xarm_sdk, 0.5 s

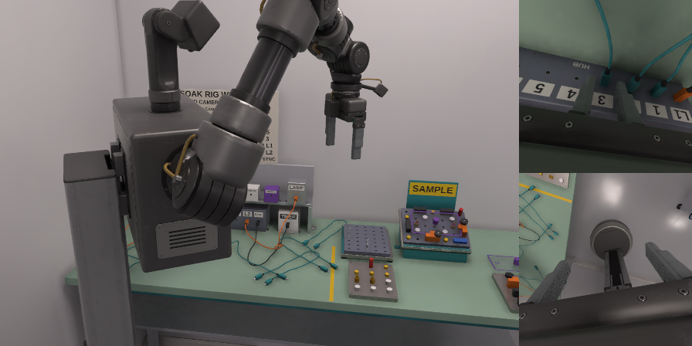R 456 -27 558, 0 0 -100, 0 -100 0, 110. L 301 773 73, 20 35 -92, -87 50 0, 30. Base. Camera -119 -993 883, 33 88 -33, 94 -35 0
right.set_servo_cartesian([456.2, -27.1, 558.5, 180.0, 0.0, 0.0])
right.set_gripper_position(850)
left.set_servo_cartesian([301.3, 773.1, 72.8, -179.9, 23.7, -119.9])
left.set_gripper_position(229)
base.move(0.0, 0.0, 0.0)

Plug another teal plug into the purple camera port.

right.set_servo_cartesian([456.2, -28.4, 558.5, 180.0, 0.0, 0.0])
left.set_servo_cartesian([313.5, 707.5, 113.6, -179.9, 14.9, -110.4])
left.set_gripper_position(231)
base.move(0.2, 0.0, 0.0)
